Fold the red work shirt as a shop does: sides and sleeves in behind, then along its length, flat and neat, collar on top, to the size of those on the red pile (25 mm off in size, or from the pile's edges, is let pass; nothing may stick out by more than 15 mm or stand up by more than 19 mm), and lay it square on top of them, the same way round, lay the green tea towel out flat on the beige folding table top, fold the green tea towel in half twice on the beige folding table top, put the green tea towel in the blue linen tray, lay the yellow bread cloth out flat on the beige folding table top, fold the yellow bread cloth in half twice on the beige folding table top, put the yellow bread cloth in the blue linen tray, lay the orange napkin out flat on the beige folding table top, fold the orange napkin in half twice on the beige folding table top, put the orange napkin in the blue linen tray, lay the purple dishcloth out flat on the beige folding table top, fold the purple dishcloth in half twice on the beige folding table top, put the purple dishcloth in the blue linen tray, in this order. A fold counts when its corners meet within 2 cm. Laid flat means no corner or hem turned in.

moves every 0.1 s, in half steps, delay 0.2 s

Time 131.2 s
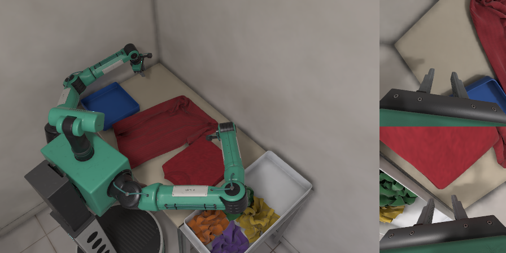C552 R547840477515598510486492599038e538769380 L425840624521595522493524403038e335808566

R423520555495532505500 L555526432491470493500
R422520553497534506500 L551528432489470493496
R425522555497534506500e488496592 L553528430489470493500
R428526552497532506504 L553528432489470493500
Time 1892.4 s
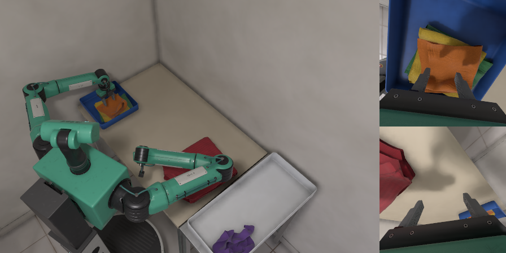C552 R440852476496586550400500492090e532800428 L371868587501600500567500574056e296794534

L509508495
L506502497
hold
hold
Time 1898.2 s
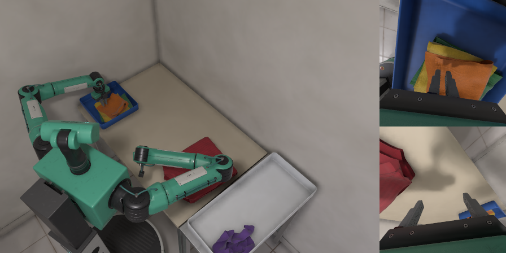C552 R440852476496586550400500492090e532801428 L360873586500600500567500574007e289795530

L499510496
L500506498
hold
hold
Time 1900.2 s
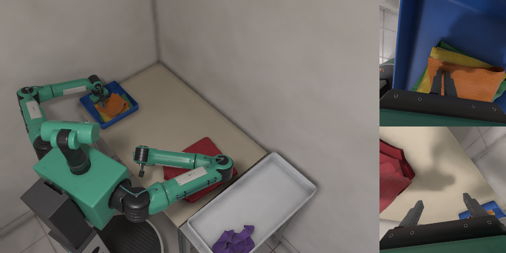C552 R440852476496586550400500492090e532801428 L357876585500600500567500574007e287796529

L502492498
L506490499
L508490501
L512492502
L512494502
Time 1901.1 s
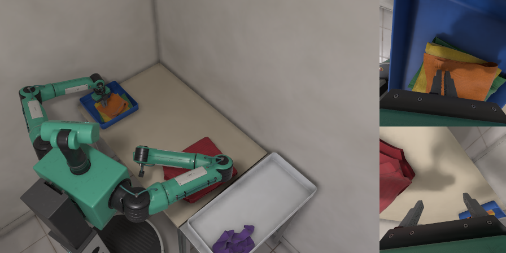C552 R440852476496586550400500492090e532801428 L361875587500600500567500574007e290796531

L504506499
hold
L502500498
hold
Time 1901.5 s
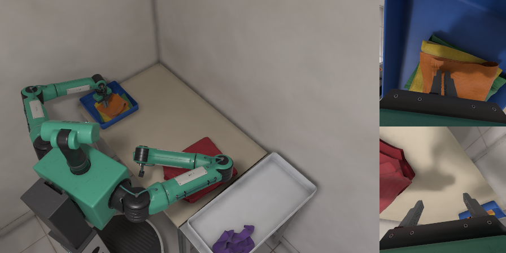C552 R440852476496586550400500492090e532801428 L362877587500600500567500574007e291797532

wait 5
L502498498
L502500498
L500502498
L500502498
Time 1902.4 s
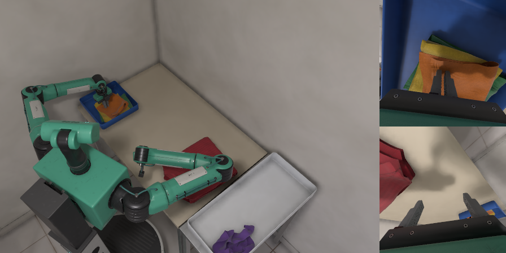C552 R440852476496586550400500492090e532801428 L362877587500600500567500574007e291797532

hold
L502500498
L500502498
L499502496
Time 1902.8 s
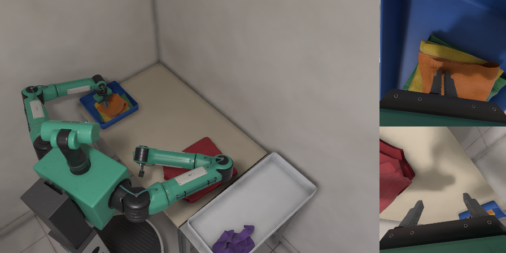C552 R440852476496586550400500492090e532801428 L362878587500600500567500574007e292797532

L499502496
hold
L502500498
L502500498
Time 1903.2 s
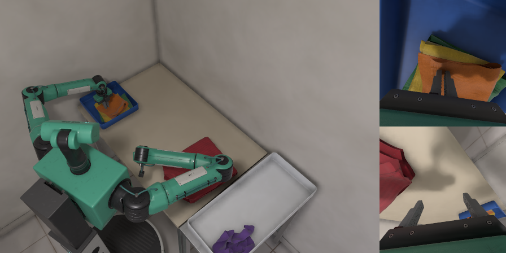C552 R440852476496586550400500492090e532801428 L362879587500600500567500574007e292797532

L502502498
L500502498
hold
hold
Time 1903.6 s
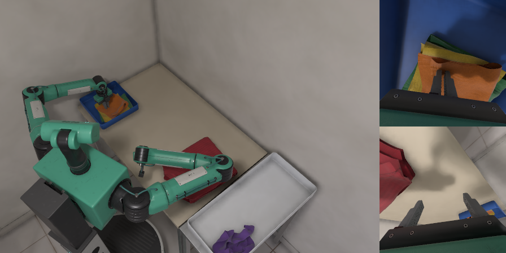C552 R440852476496586550400500492090e532801428 L362880587500600500567500574007e292798532

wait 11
L499496496
hold
L500494498
L500494498
L497494496
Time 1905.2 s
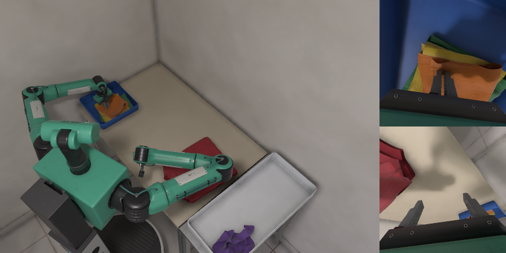C552 R440852476496586550400500492090e532801428 L362879587500600500567500574007e292798532

L495494495
L493494495
L493494493
L493496493
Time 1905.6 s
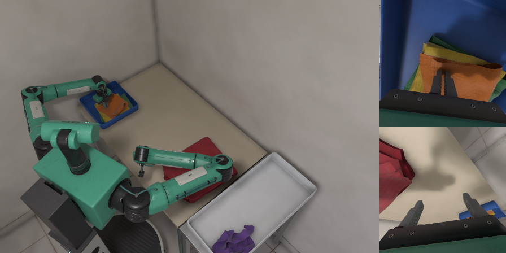C552 R440852476496586550400500492090e532801428 L361879587500600500567500574007e291797531

L493498493
L495498495
L495498495
hold
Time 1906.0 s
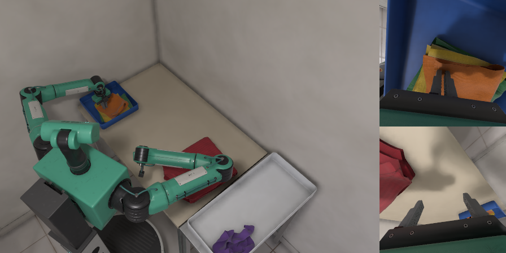C552 R440852476496586550400500492090e532801428 L360879586500600500567500574007e289797530

L497496496
hold
hold
L500498498
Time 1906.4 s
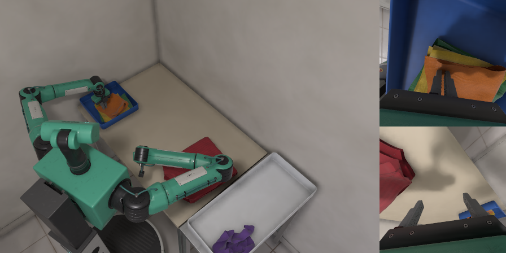C552 R440852476496586550400500492090e532801428 L359878586500600500567500574007e289797530

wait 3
L502496498
L502494498
L502490498
L504486497
L506486499
L508490503
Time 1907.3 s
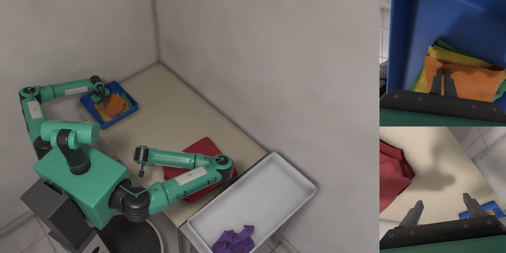C552 R440852476496586550400500492090e532801428 L359878586500600500567500574007e289797530

L508496503
L506500503
L506504501
L504506501
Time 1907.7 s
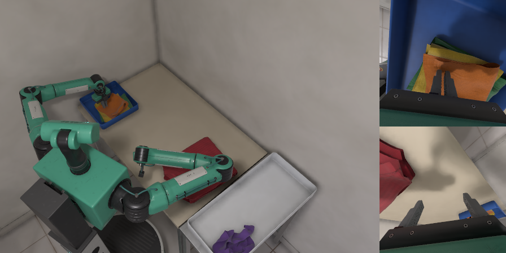C552 R440852476496586550400500492090e532801428 L361876587500600500567500574007e290797531

L502510500
L502510498
L502506498
L502502498
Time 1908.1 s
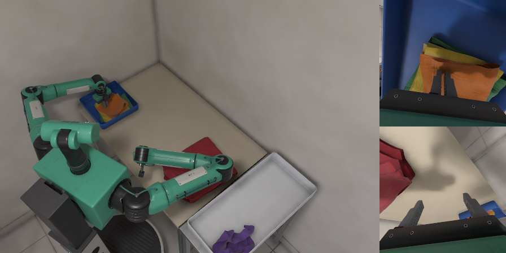C552 R440852476496586550400500492090e532801428 L361878587500600500567500574007e291797531

hold
hold
hold
L500498498
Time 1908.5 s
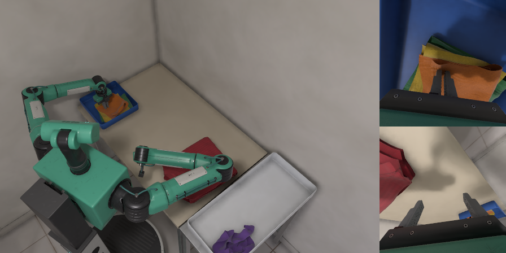C552 R440852476496586550400500492090e532801428 L362879587500600500567500574007e291798532

hold
L497498496
hold
L497498496
L495498497
L495498495
L495498495
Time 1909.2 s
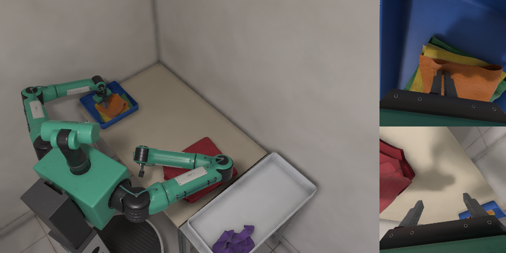C552 R440852476496586550400500492090e532801428 L361879587500600500567500574007e291798531

L495498495
L493498495
hold
L497498496
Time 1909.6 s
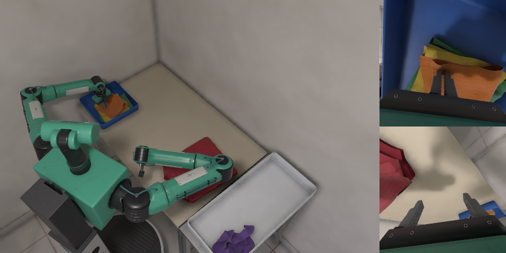C552 R440852476496586550400500492090e532801428 L360879587500600500567500574007e290798531

hold
L497498496
hold
L500498498
hold
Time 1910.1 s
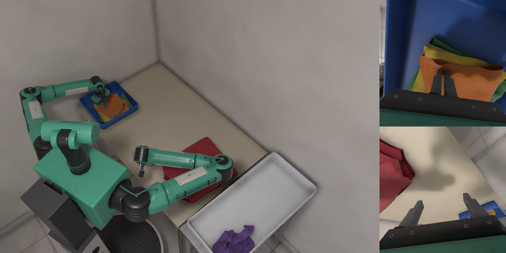C552 R440852476496586550400500492090e532801428 L359879586500600500567500574007e289798530

hold
L500494498
L499490496
L499484496
L499478496500500500507
L497474492
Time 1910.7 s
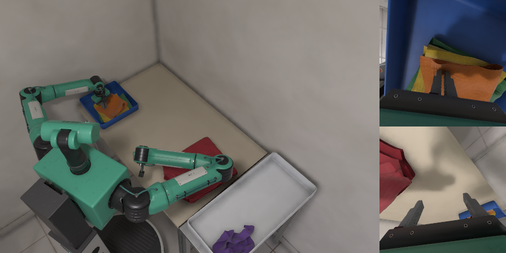C552 R440852476496586550400500492090e532801428 L359879586500600500567500574007e289798530

L494472489502500500515
L490472485
L490474483500500502508
L490478483
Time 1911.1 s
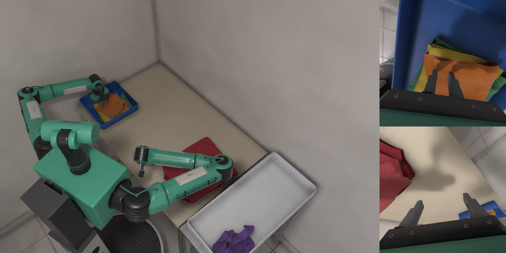C552 R440852476496586550400500492090e532801428 L358874585500600500567500574025e287796529

L490484485500498500503
L490490487
L495494491
L497496494
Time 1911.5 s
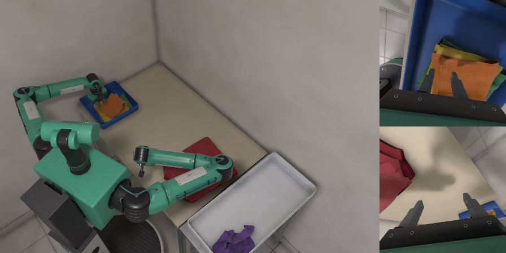C552 R440852476496586550400500492090e532801428 L356870583500600501567500575036e283795527

hold
hold
hold
L500502498502500500505
L498506500502500498500
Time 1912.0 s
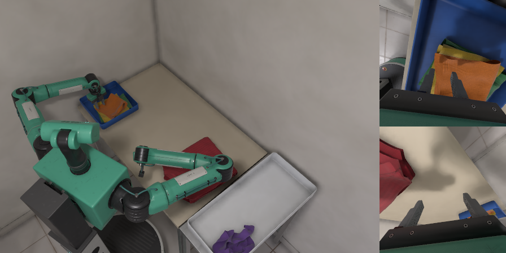C552 R440852476496586550400500492090e532801428 L355870582500600500566500575036e282794526

L496508503504500497500
L495510505505500495500
L495512505505500495500
L494514503505500495500
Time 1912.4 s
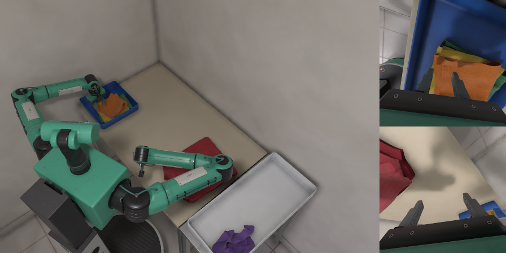C552 R440852476496586550400500492090e532801428 L355872582501600502566497575041e282795526

L496518503505500495500
L498518502
L498516502
L498514500
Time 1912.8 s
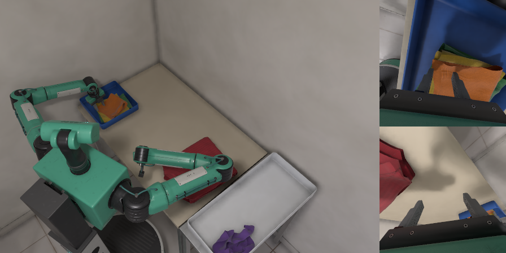C552 R440852476496586550400500492090e532801428 L353876583505600506566492575041e280796525

L498512500
L500508498
hold
L502500498
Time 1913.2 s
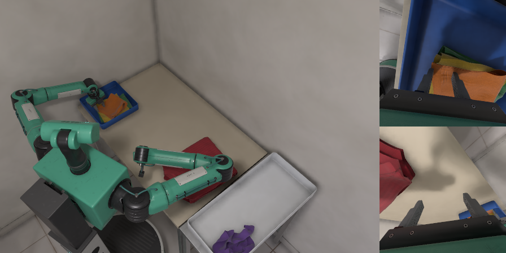C552 R440852476496586550400500492090e532801428 L353879584505600506566492575041e280797525

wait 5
L502500498
hold
L500500498
hold
hold
hold
L500500498
hold
hold
L502500498
hold
hold
L500500498500500500497
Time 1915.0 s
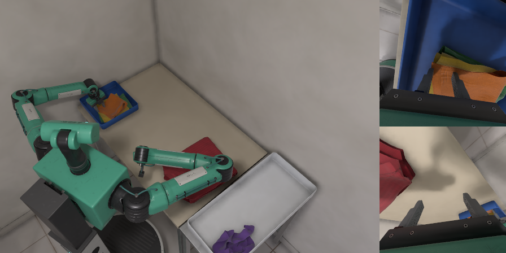C552 R440852476496586550400500492090e532801428 L353880584505600506566492575041e281797525

L499502496500502500500
L499502496498502500497
L497500496
L497500496500500500497
L497502494502500500500
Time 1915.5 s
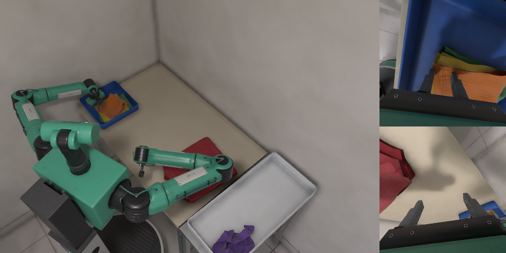C552 R440852476496586550400500492090e532801428 L353880584505600505567493574036e281797525

L497502494502500500497
hold
L497502494
hold
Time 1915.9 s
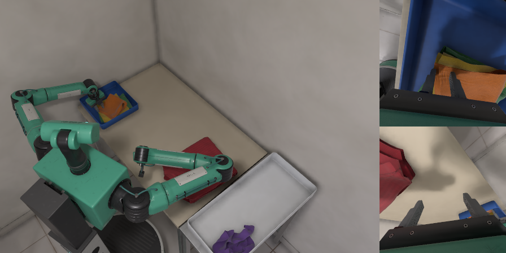C552 R440852476496586550400500492090e532801428 L352880583505600506567492574030e280797524

hold
L497502496500500500500
hold
hold
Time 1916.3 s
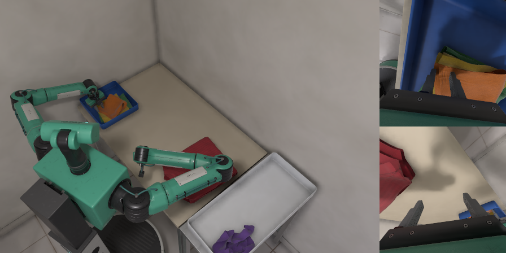C552 R440852476496586550400500492090e532801428 L352880583506600506567492574030e280797524

L497502496500500500495
L497502494502498500500
L497502494
hold
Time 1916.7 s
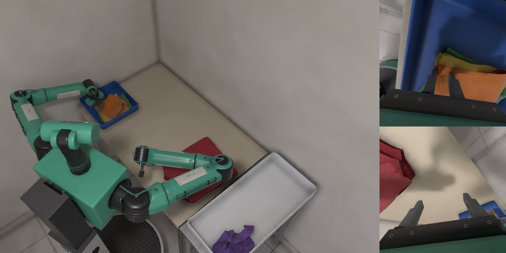C552 R440852476496586550400500492090e532801428 L352880583506600507567491574025e279797524

L497502496
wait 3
L499500496
L499496496
L499490496
L499484496500500500504
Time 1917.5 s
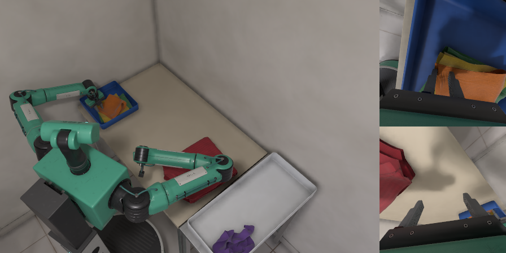C552 R440852476496586550400500492090e532801428 L352880583506600507566491574025e279797523

L501476496500500502500
L503472495498500502507
L505472495496500503500
L505472493495500505507
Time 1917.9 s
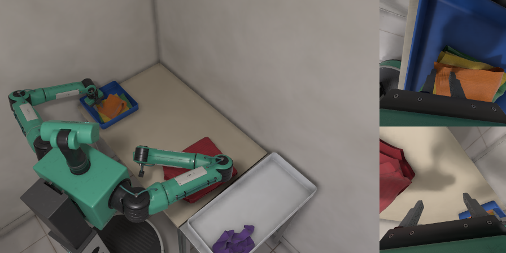C552 R440852476496586550400500492090e532801428 L352876583505600507566491574036e278796523

L507472493495500507500
L509474493495500505505
L507476495495500505500
L505480495
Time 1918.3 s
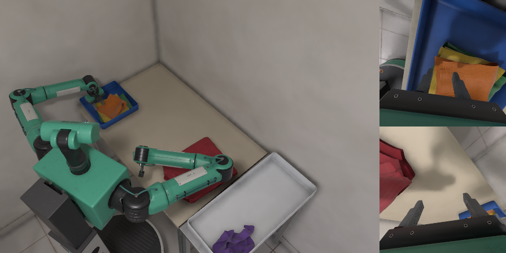C552 R440852476496586550400500492090e532801428 L353871582502600503567496574048e280795524

L505484495496500503500
L503490495
hold
L499496496500500502505
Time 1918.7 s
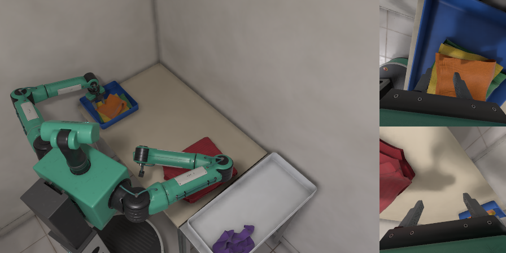C552 R440852476496586550400500492090e532801428 L354868581500600500567500575048e281794525

hold
L502498498500500500497
hold
hold
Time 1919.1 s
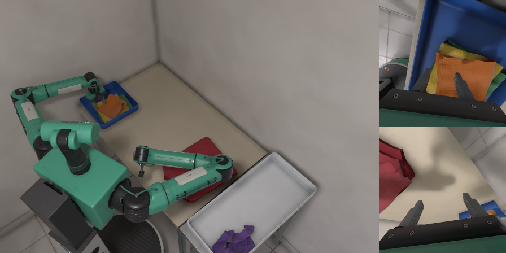C552 R440852476496586550400500492090e532801428 L354867581499600500567501575050e282794526

hold
R502496498500500500503 L501488496500498500500
R504492497500500500496 L505478493500496500500
R508484497 L511460488502494500500
R511478494500500500489 L514446486502490500500
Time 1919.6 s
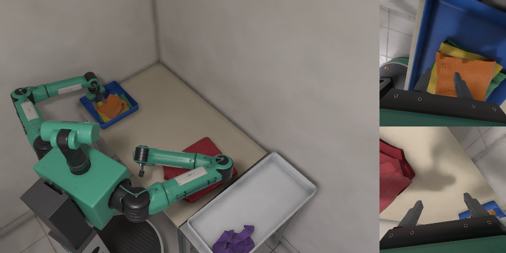C552 R440852476496587550400500492093e532800428 L355866581500600499566501575050e282794526

R513474494 L524438481500486500500
R516474496500500500496 L533438475500484500500
R520474495490504499500 L540444470500478500500
R523476493480508501495 L544448468500470500500
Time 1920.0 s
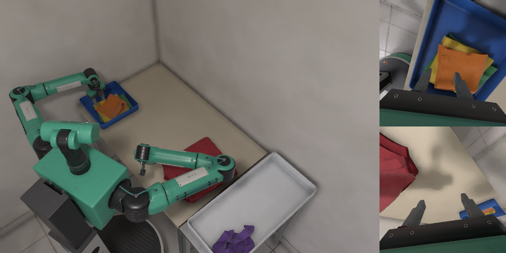C552 R443847476496587550400500492076e535796424 L359854577500600500558500581050e282792526

R521480493472508500500 L548458465498466500500e525484519
R521484491470510500496 L552464465498464500500
R523484491470510500500 L557470462500464500500
R525484489468510500496 L561476459500464500500
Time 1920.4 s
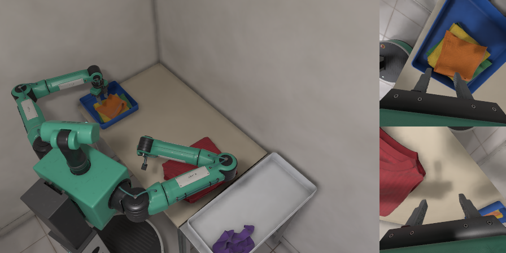C552 R447843475499594534400499498067e535790424 L369845571500600500538500593050e286789529

R525486489468510500500 L563478457500464500500
R525488489470510500496 L563480457500464500500
R525488491472510500500 L564482455500462500500
R525490489478512499500 L564486455500464500500
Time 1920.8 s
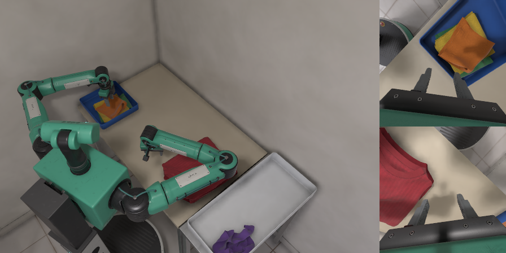C552 R453840473500599511400499505059e535786424 L382841563500600500512500599050e294788533

R527492488486512500500 L566488453500464500500
R527494488496512499495 L566490451500464500500
R527496490500512500500 L570492448500464500500e560492522
R527500490500512500500 L570496448500464500500
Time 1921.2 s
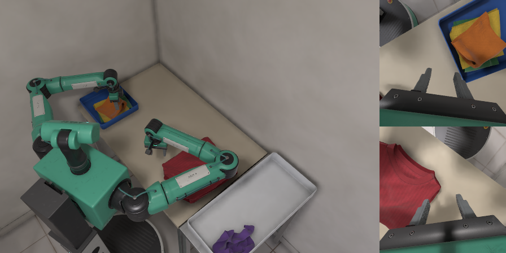C552 R457839471500600500401500513054e536785423 L394839555499600500489500599050e301788537

R527500490500512500500 L570500448500462500500
R527500490500512500496 L568502448500462500500
R525498491500514500500 L568498448500464498500
R525498491500514500500 L568496448500464498500
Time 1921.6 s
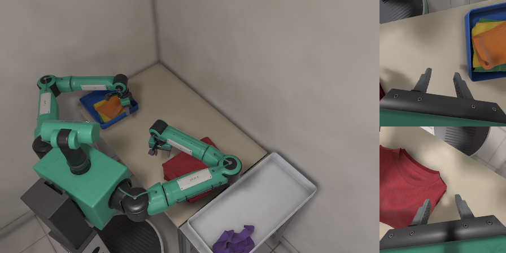C552 R464839469500600500403500522050e539785416 L410839543499600499459500591050e318787542

R525498491500510500500 L566498449500464500500
R525498491500508500500 L564498451500464500500e574496508
R523500491500508498500 L566498451500464500500
R521500493502506498500 L564498451502464500500
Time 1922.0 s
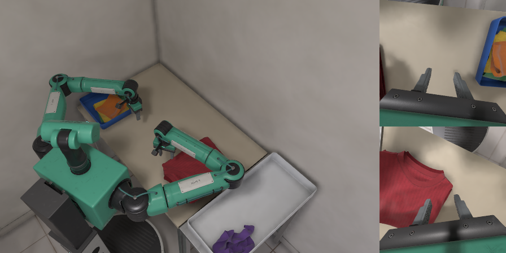C552 R469839468500600500405500530050e541785410 L424839533500600499437500578050e332787544

R519500493502506500500 L564500451500462500500
R519498493500506500500 L562498451500464498500
R517498494500506500500 L555498456500468498500
R514498496500504500500 L545498464500472500500e555492492
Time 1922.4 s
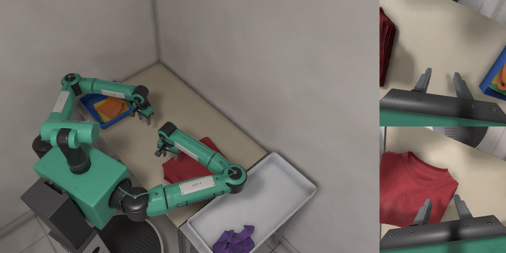C552 R474839467500600500406500535050e543785405 L438839523500600499419500558050e348787544

R510498497500504500500e503500490 L531498476500480500500
R506496497 L518498483500488500500
hold
L499500496
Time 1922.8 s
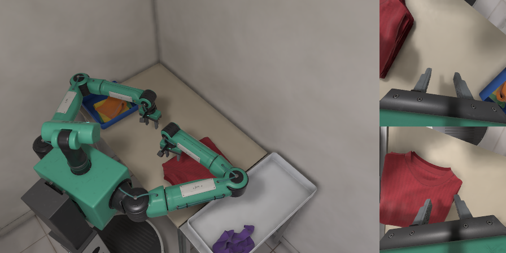C552 R476839466500600500407500538050e543785403 L445839517500600499411500546050e355785543

hold
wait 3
R496498499 L496498501
L494500501
hold
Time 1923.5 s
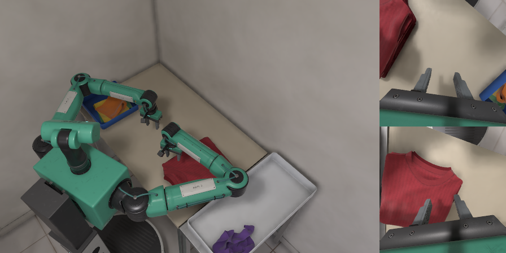C552 R476839466500600500407500538050e543785402 L446839517500600499411500545050e357785543

hold
hold
B499497499
B495488494
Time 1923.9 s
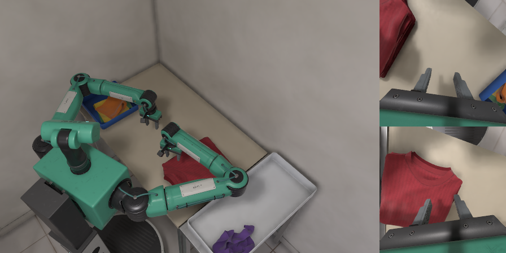C552 R476839466500600500407500538050e543785402 L446839517500600499411500545050e356785543

B490475487
L503496492502500500500 B484462481
R507500489 B479452476
B476445473
